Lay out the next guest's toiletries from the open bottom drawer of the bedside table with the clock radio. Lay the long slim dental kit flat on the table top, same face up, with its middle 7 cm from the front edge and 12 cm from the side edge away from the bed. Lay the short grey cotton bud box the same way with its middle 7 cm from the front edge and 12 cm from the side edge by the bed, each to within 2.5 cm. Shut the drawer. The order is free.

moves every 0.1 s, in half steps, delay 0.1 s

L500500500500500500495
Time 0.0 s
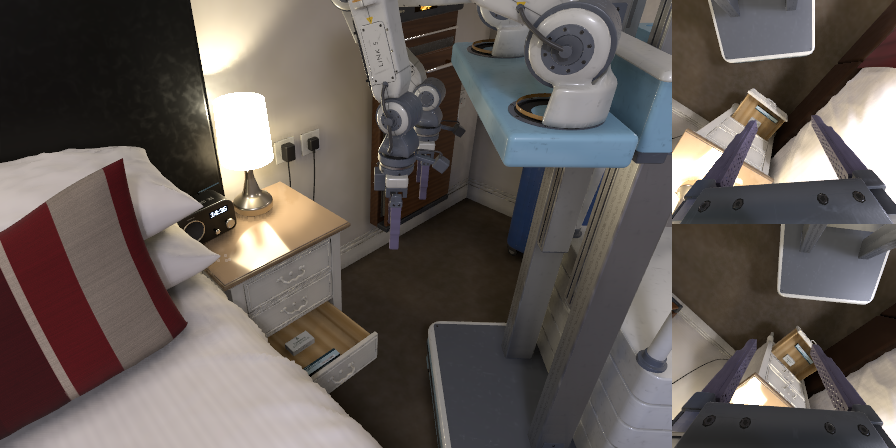C534 R553655520500600500493500400080e509535538 L526638445500600500493500400080e515502451

R487502492500496500500 L496502501503496500500
R465504483500490500494 L487504502507492502489
R432508468500480500500 L475506503515484507500
R401512453500472500494 L465508506523476508490
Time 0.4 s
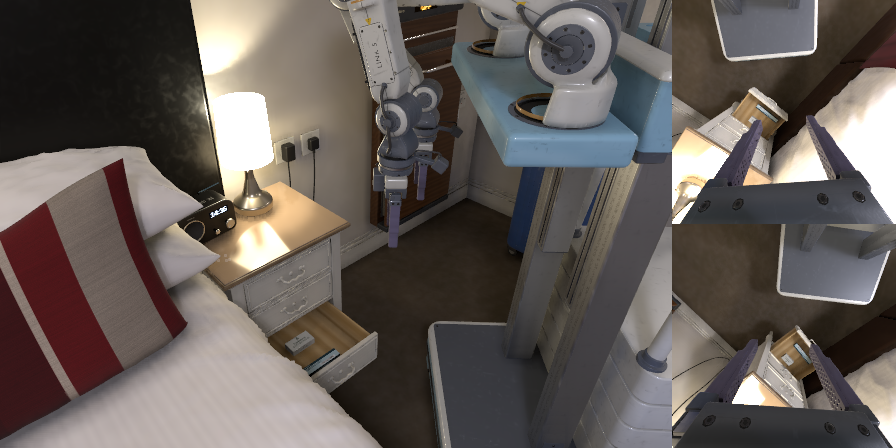C534 R549656518500600500497500400074e507533531 L525639445499600503497503400065e514503449

R380514442500464500500 L459508508529470509500
R368516435500460500497 L454510509532466509489
R364516433500460500500 L453510510532466509500
R363516432500460500496 L452510508533466511490
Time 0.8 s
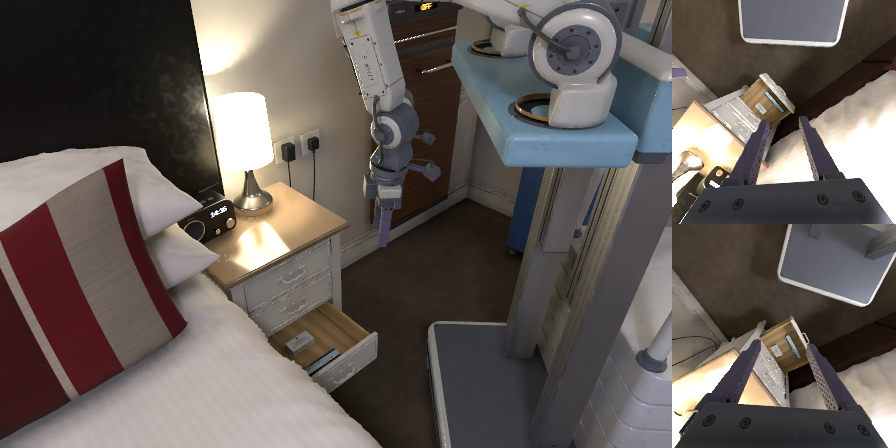C534 R529658508500600500518500402067e504526509 L518640446492598518513519403044e508506440

R363516432500460500500 L449510508531464512500
R362516433500460500496 L449510508531464512490
R362516433498458501500 L449510508531464512500
R362516433498458501497 L448508506533466511489
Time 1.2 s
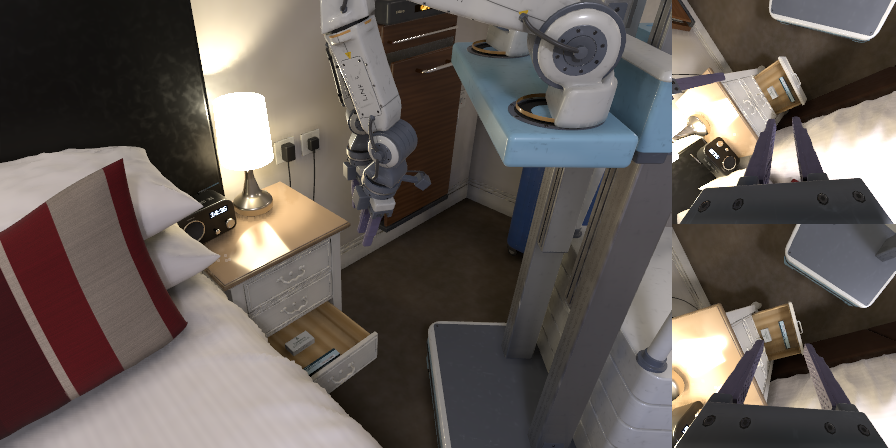C534 R507661498500600500539500408059e505524497 L510642448481593532530536412024e503512432

R364516433498460501500 L449508505533466511500
R367516437500462500500 L448508506533466511494
R385514445500466500500 L449508505531466512500
R408510456500472500500 L451508504530466510495
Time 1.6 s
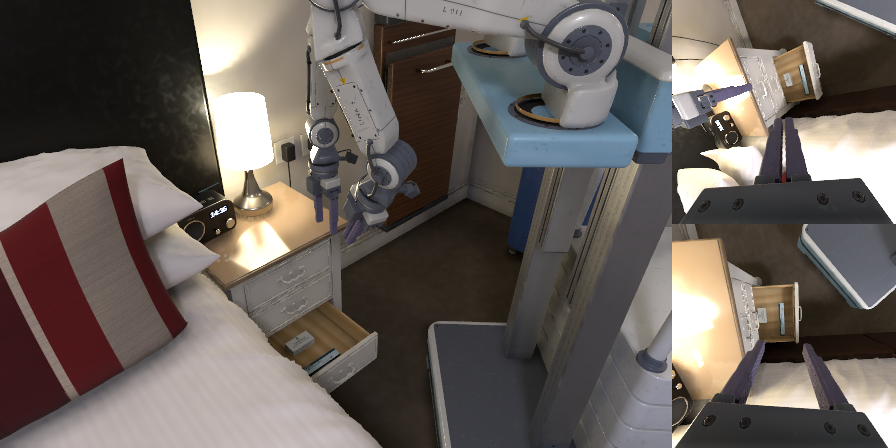C534 R486664488500600500558500418056e505529491 L501643449469585543543553427003e499519424

R440506469500482500500 L458506504527470510500
R468502484498490501503 L467504502520476507500
R487500492 L478502501514486505500
R496500498498498501495
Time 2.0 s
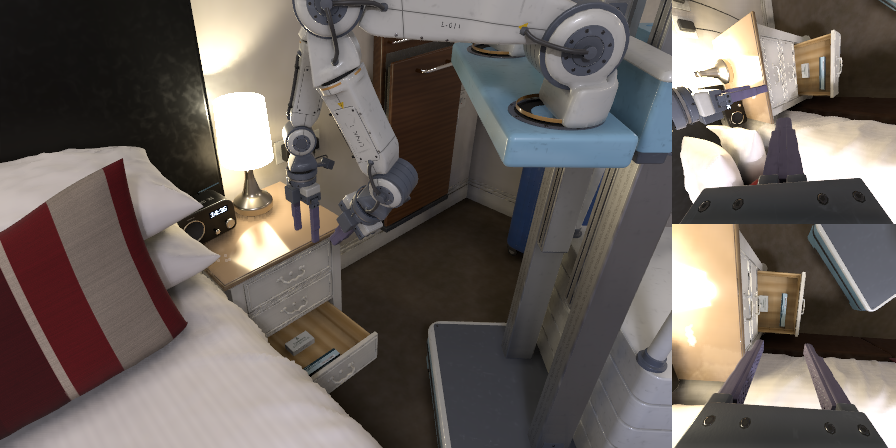C534 R479664484501600500564500423059e505532489 L496644449459578548550563441000e498525420

R497500500501500502500 L496500501
hold
hold
L500500500
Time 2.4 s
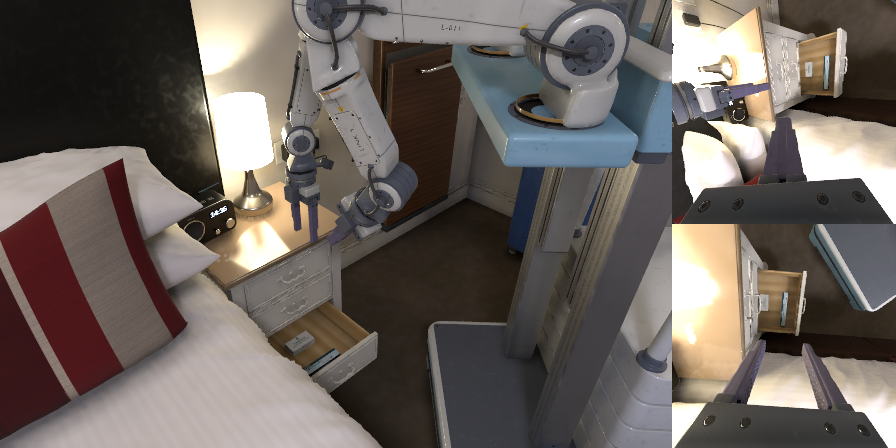C534 R478664484500600500564500424054e505532489 L495644449458577548550564442000e498526420

hold
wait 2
R500506500e500506503 L500506500e500508500
R500516500e500516503 L500516500e500518500
R500530500e500530503 L500530500e500532500
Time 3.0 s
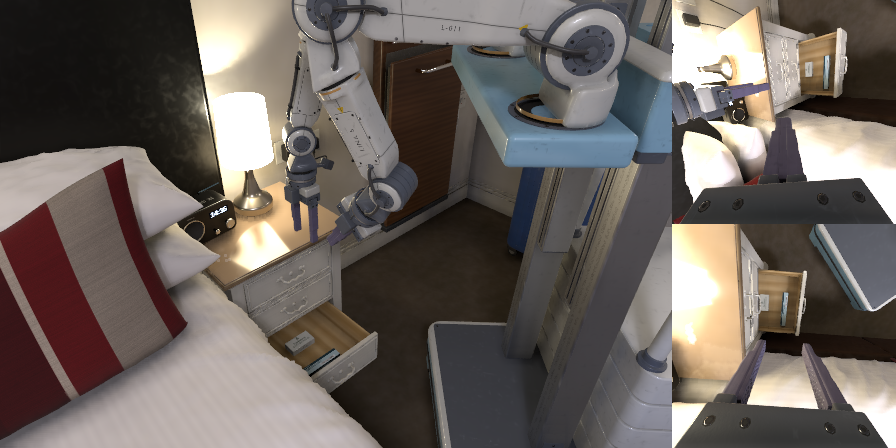C534 R478665484500600500564500424054e505533489 L495645449458577548550564442000e498527420

R500544500e498544501 L500544500e500546500
R500556500e498556501 L500556500e500560500
R500562500e498562501 L500562500e498564501
R500556500e498556501 L500556500e500558500
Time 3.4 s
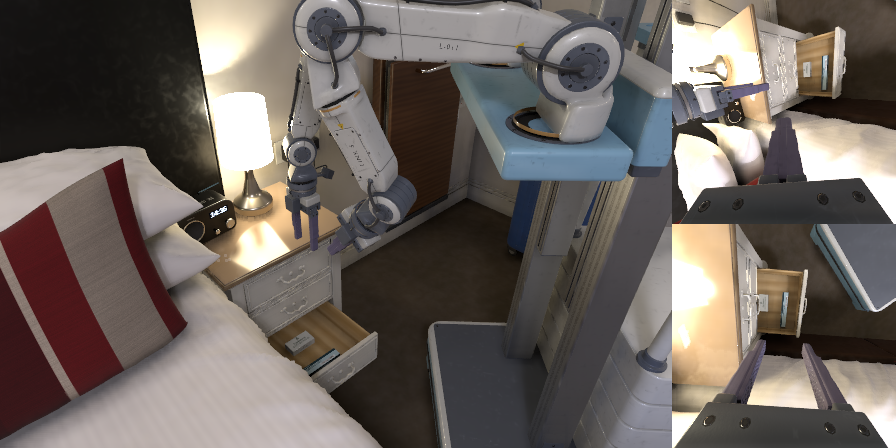C534 R478673484500600500564500423054e505541489 L495653449458577549550564442000e497535420

R500552500e498552501 L500552500e500554500
R500546500e501546502 L500546500e500548500
R500546500e500546500 L500546500e500546500
R500546500e500546500 L500546500e500546500
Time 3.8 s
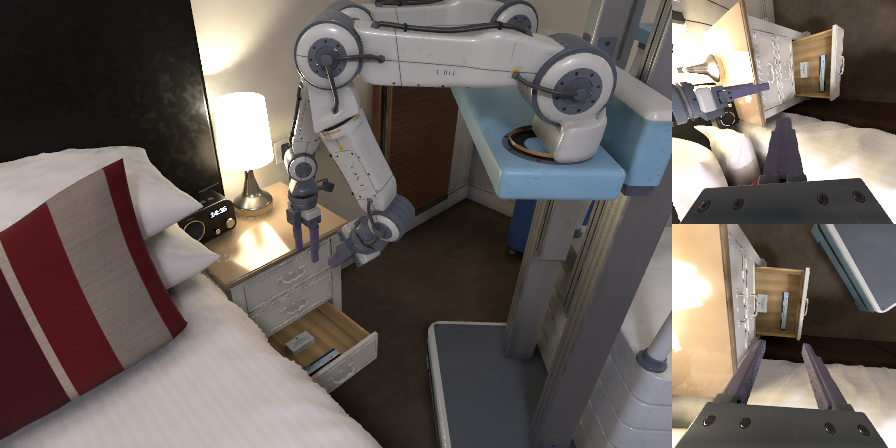C534 R478681484500600500564500423054e505549489 L495661449458577549550564442000e497543420

R500544500e501544502 L500544500e500546500
R500542500e501542502 L500542500e500544500
R500540500e501540502 L500540500e500542500
R500540500e501540502 L500540500e500542500
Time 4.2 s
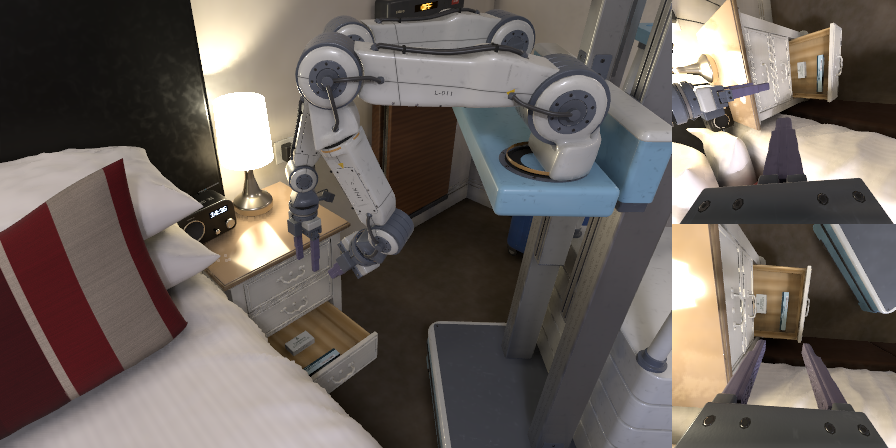C534 R478688484500600500564500423054e505556489 L495668449458577549550564442000e497550420

R500540500e501540502 L500540500e500542500
R500540500e500540500 L500540500e500540500
R500538500e500540500 L500538500e502542499
R500542500e501542502 L500542500e501544502
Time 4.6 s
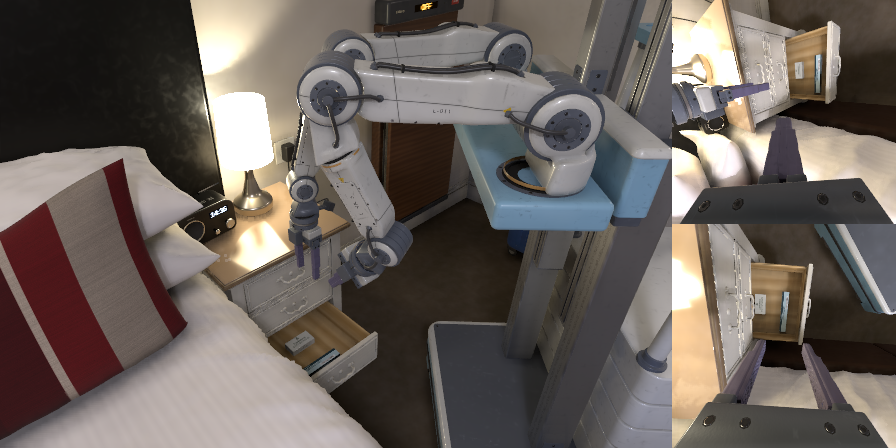C534 R478695484500600500564500423054e505563489 L495675449458577549550564442000e497556420

R500546500e501548502 L500546500e500548500
R502546499e500546500 L500546500e501548502
R502548499e500548500 L502546499e501548502
R500550500e500552500 L502550499e500552500
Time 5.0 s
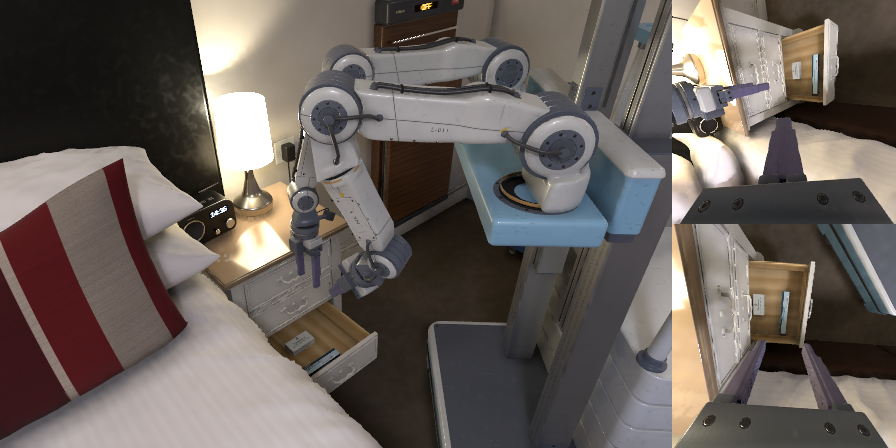C534 R478702484500600500564500423054e505570489 L495682449458577548550564442000e497564420

R500548500e500548503 L500548500e501550502
R500550500e500550503 L500550500e500552500
R500548500e500548503 L500548500e500550500
R500544500e500546503 L500544500e500546500
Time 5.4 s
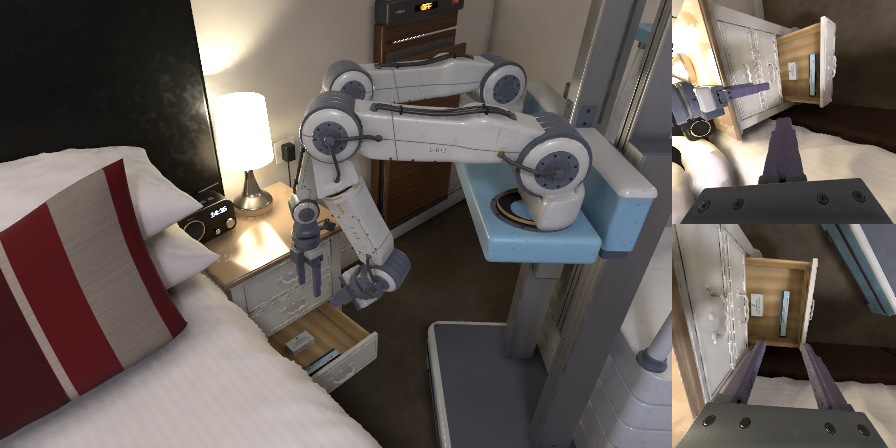C534 R478710484500600500564500423054e505578489 L495690449458577548550564442000e497572420

R500542500e501542502 L500542500e500544500
R500536500e501536502 L500536500e501538502
R500528500e501528502 L500528500e503528500
hold
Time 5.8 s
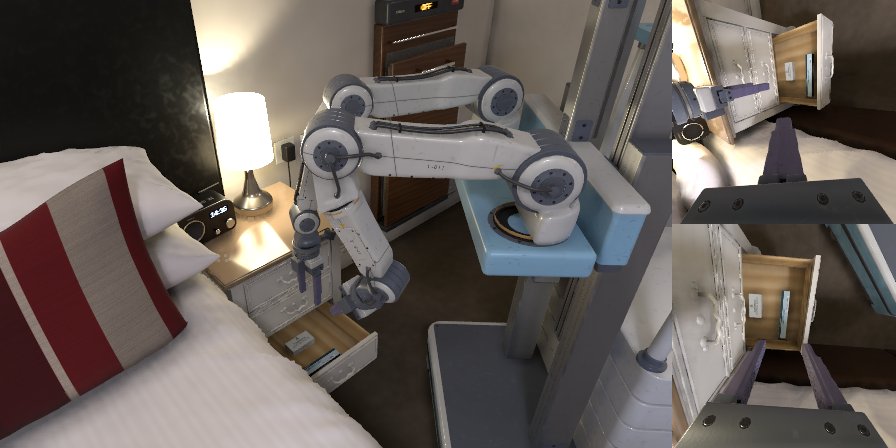C534 R478716484500600500564500423054e505584489 L495696449458577548550564442000e497578420

hold
hold
hold
hold
R500504500 L500504500
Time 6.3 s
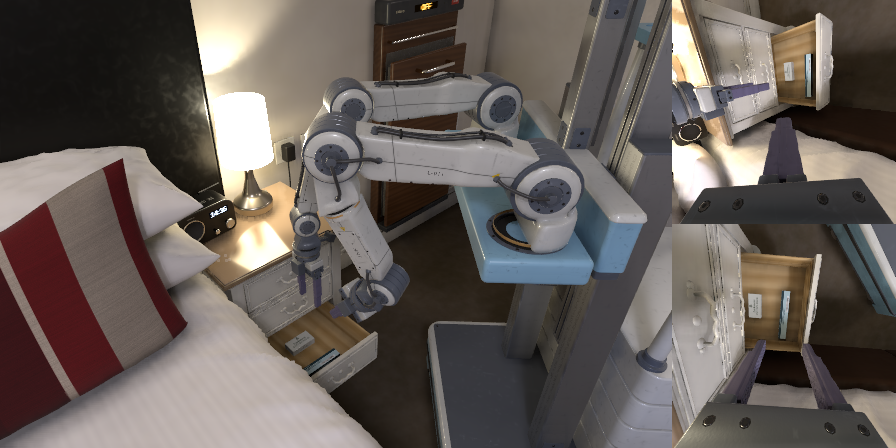C534 R478717484500600500564500423054e505585489 L495697449458577548550564442000e498578420

R500512500e498512501 L500512500e500514500
R500524500e498524501 L500524500e500526500
R500538500e498538501 L500538500e500540500
R500552500e498552501 L500552500e499552498
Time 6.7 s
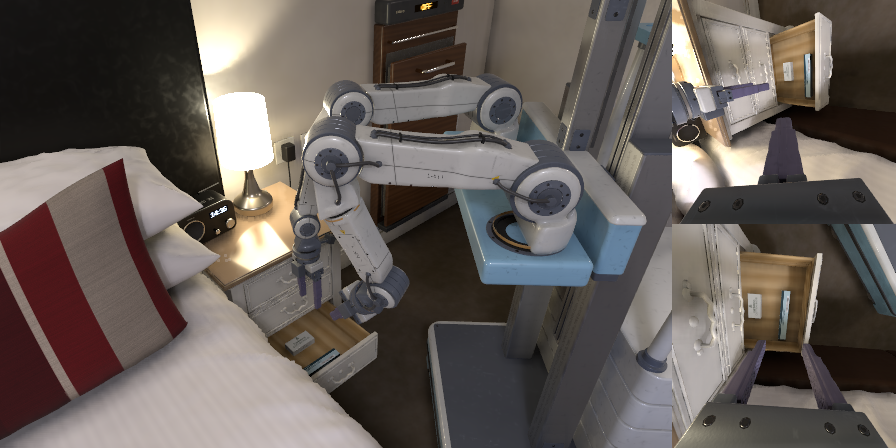C534 R478720484500600500564500423054e505588489 L495700449458577548550564442000e497581420

R500558500e498558501 L500558500e500562500
R500558500e498558501 L500556500e501560502
R500558500e498558501 L500556500e500558500
R500550500e500550500 L501550502e500552500
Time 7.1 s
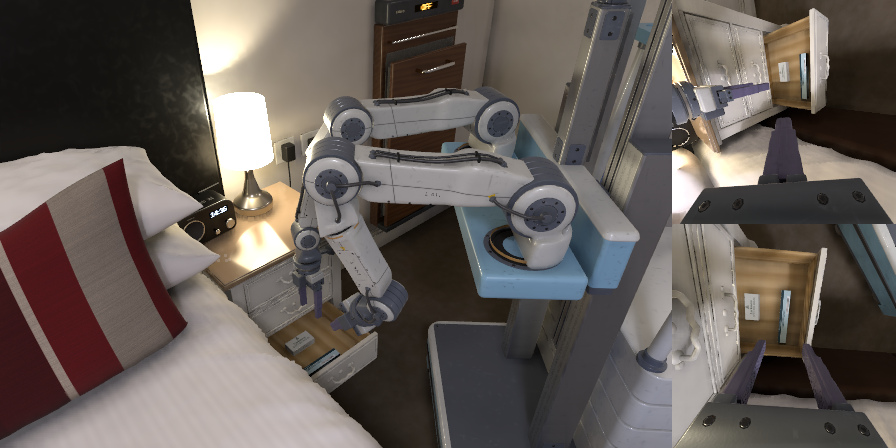C534 R478729484500600500564500423054e505597489 L495709449458577549550564442000e497591420

R500548500e500548500 L501548502e500550500
R500544500e500544500 L500546500e501548502
R500546500e501546502 L500548500e500548500
R500548500e501548502 L500548500e500550500
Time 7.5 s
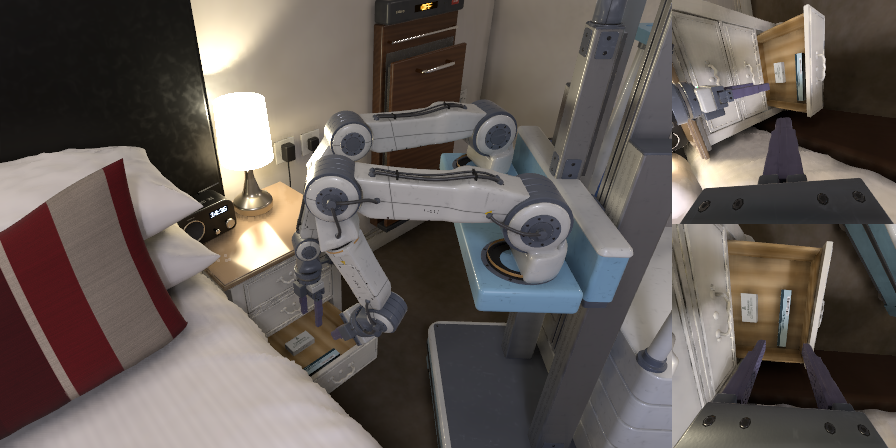C534 R478737484500600500564500423054e505605489 L495717449458577549550564442000e497598420

R500546500e501546502 L500546500e500548500
R500546500e500548500 L500546500e500548500
R500544500e500544500 L500544500e502548499
R500550500e500550500 L500548500e502552499
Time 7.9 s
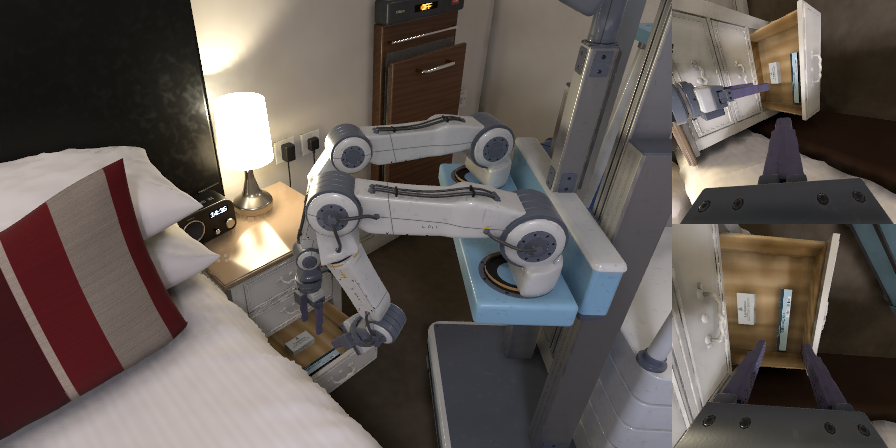C534 R478744484500600500564500423054e505612489 L495724449458577549550564442000e497606420

R500554500e500554500 L500552500e502556499
R502556499e500556500 L500556500e500558500
R502550499e500550500 L500550500e500550497
R500550500e500552500 L500552500e500554500
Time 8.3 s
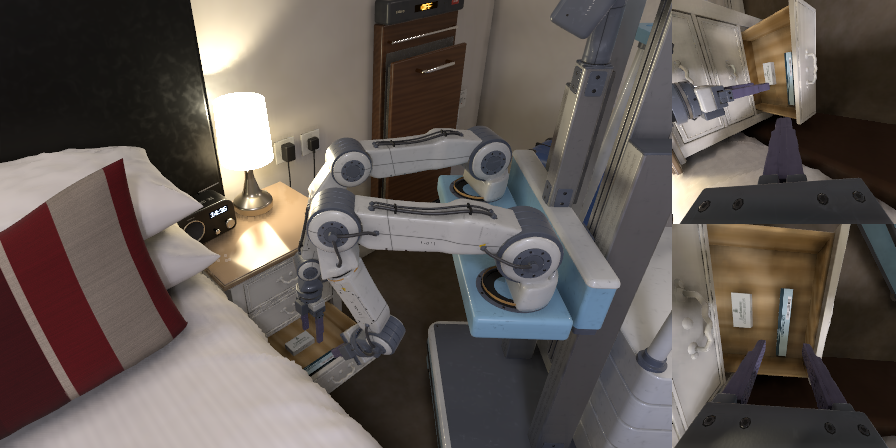C534 R478753484500600500564500423054e505621489 L495733449458577549550564442000e497614420

R500548500e500548503 L500548500e501548502
R500554500e500554503 L500552500e500554500
R500550500e500550503 L500548500e501550502
R500552500e500552503 L500550500e500552497
